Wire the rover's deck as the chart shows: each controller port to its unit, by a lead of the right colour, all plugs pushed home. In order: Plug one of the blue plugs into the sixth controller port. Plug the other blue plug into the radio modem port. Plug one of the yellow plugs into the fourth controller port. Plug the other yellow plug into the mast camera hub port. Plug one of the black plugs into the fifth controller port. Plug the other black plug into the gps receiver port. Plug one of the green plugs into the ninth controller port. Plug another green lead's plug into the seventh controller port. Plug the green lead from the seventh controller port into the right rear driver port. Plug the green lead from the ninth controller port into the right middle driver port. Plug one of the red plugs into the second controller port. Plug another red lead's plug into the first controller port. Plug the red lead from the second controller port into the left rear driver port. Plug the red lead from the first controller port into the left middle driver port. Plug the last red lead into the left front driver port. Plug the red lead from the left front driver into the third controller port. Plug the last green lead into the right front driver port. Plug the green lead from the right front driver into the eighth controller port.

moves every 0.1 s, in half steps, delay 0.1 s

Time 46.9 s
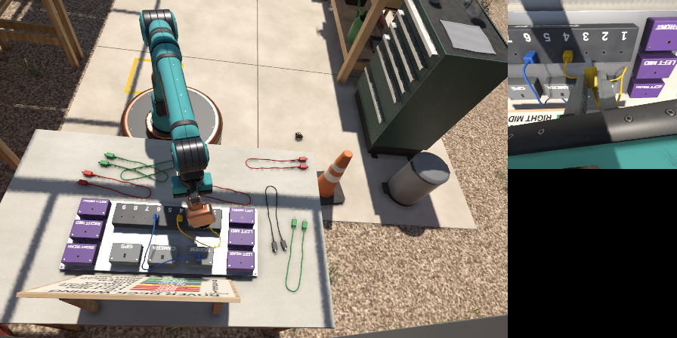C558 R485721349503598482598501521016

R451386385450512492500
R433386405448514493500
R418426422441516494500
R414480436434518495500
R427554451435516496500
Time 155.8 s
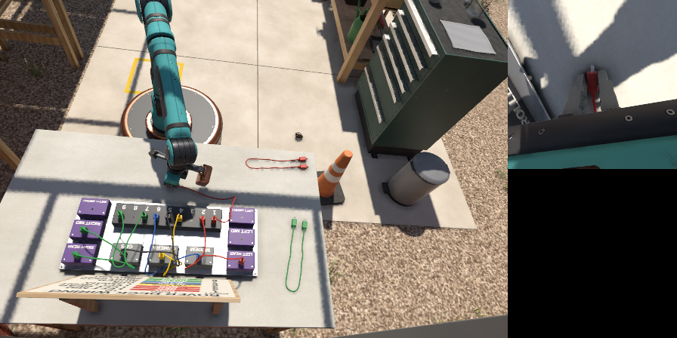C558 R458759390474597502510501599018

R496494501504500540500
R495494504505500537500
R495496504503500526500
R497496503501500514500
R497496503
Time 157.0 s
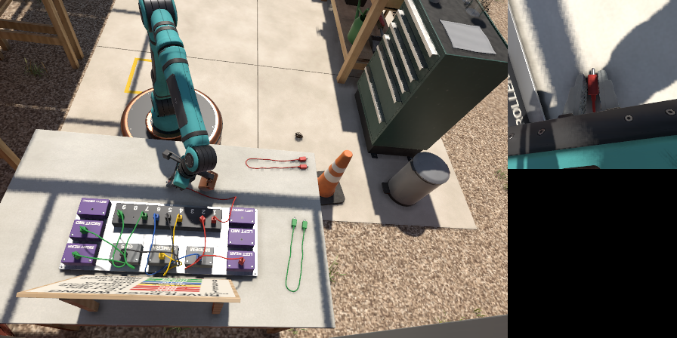C558 R457758390450586505510500599018

R516500500500500500490
R510498500500500500479
hold
hold
hold
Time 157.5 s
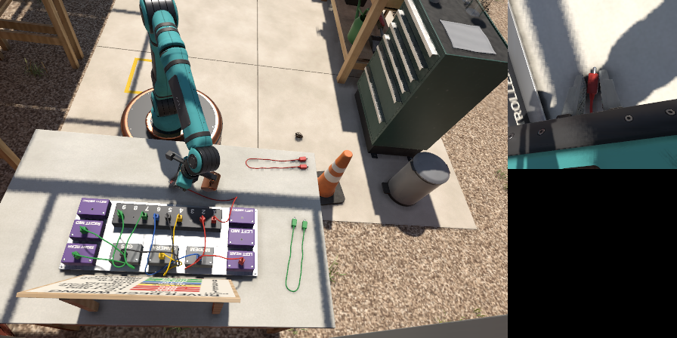C558 R460758389450586505510500599014

hold
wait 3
R497496503500500500516
R498494504500500500517
hold
R500490503
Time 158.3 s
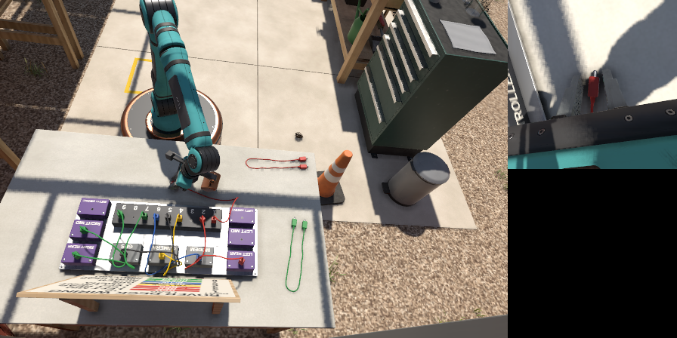C558 R460758389450586505510500599030

R500482500
R502470499
R504462499
R508460501
R506470501
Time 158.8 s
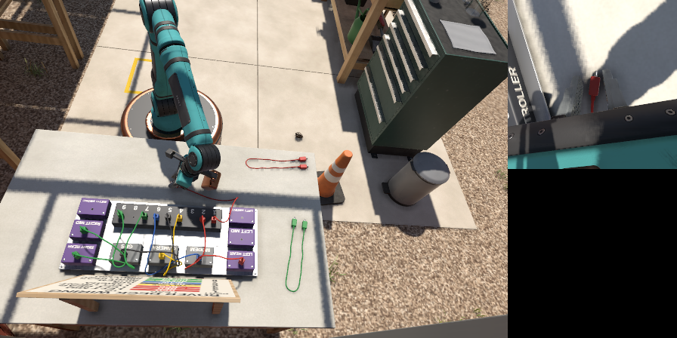C558 R460754389450586505510500599030

hold
hold
hold
hold
R506510501498506488505
R510524500497512477500
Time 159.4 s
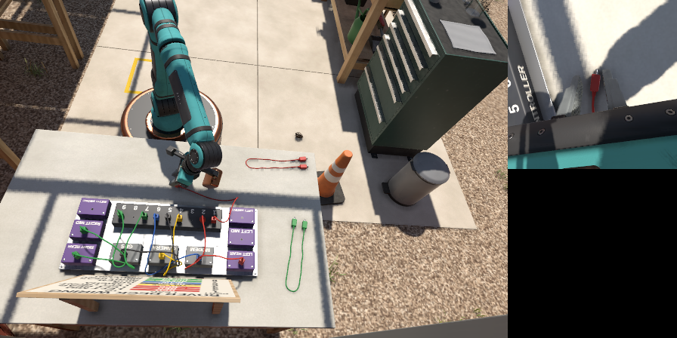C558 R461751389450586505510500599030

R512540498495512475500
R507544499498510481497
R503534500
R500518500499502496500
hold
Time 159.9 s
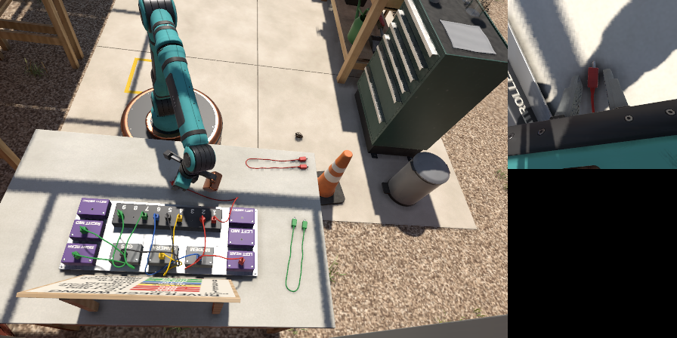C558 R463757389461592507517500599032

R500498503499500498468
hold
hold
hold
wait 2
R506476498499504496500
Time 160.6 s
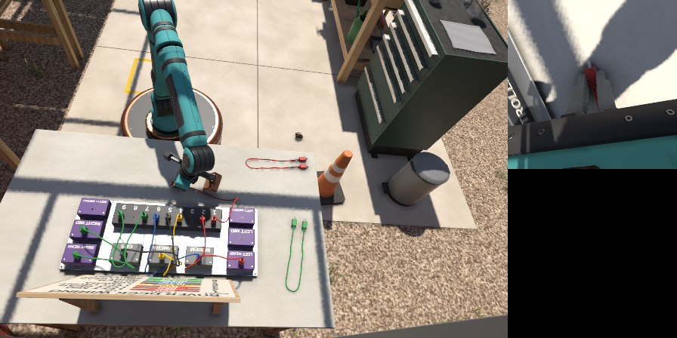C558 R463759389462592507517500599013

R518452490497512490500
R544420472492528478500
R570400453488544466500
R590382437484554459500
R598370430479560455500
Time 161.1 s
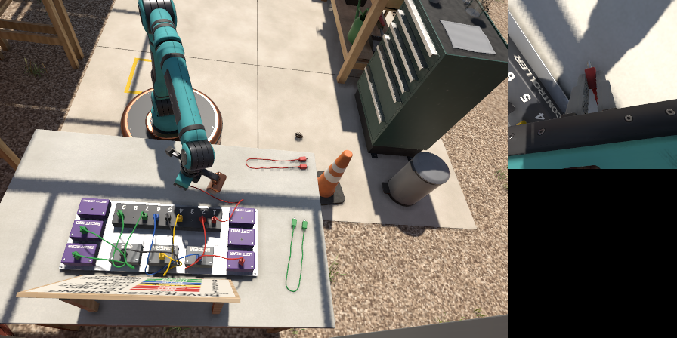C558 R469749385472596508530501596013

R598364428473560455500
R594366426470562457500
R590370424466562458500
R588372421463562463500
R586368419458562467500
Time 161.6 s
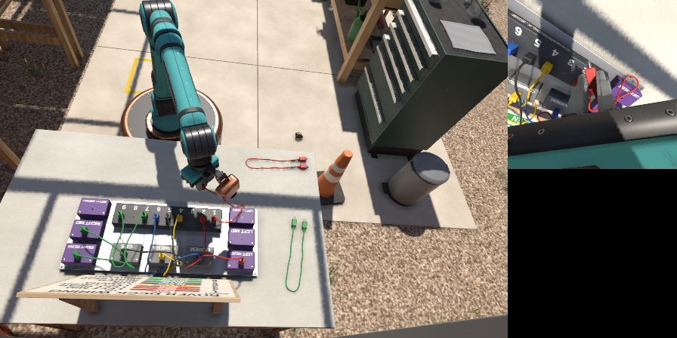C558 R489723370504600496567501574013

R585368418455562470500
R584376413450564474500
R582396410447566476500
R578438418442568483500
R570484428440568487500
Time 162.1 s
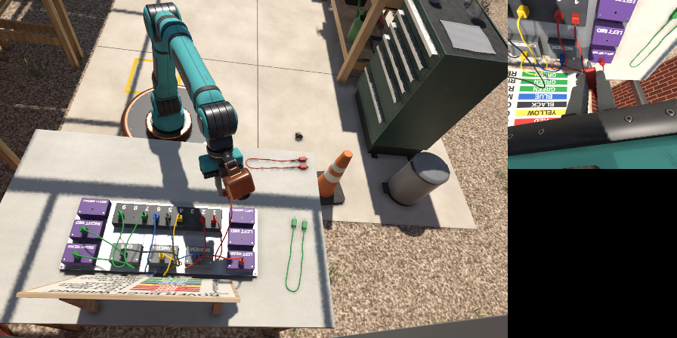C558 R509697350513589457595501532013

R558538445441566494500
R547580459443562497500
R537612470446560503500
R532628476448558509500
R532634479449558513500
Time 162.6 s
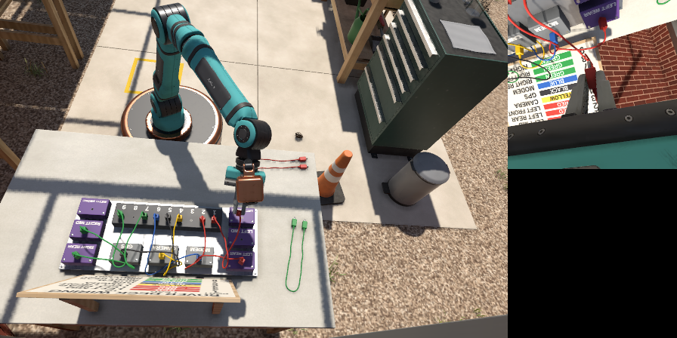C558 R520709339488566426599501485013

R533638481451558516500
R527624483459550516500
R519604485470536514500
R508576491482522510500
R502550499
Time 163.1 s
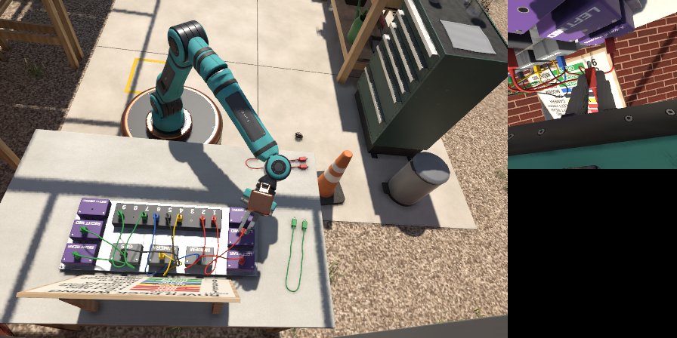C558 R525734335456540420588500452013

R500526503
R498510504
hold
R498500501
hold
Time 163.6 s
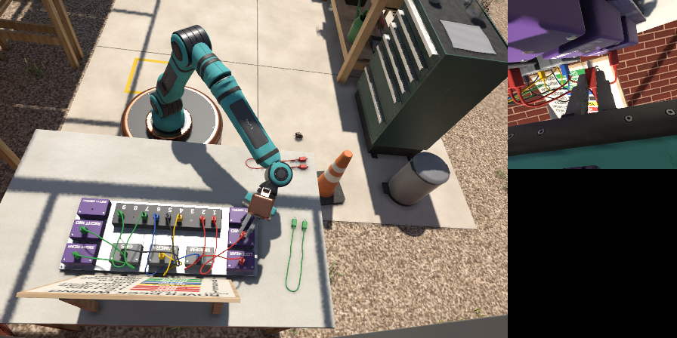C558 R526740335453538420586500450013

hold
R498498501
R500500500
R500504497
R500508497
R500508500
R498510501
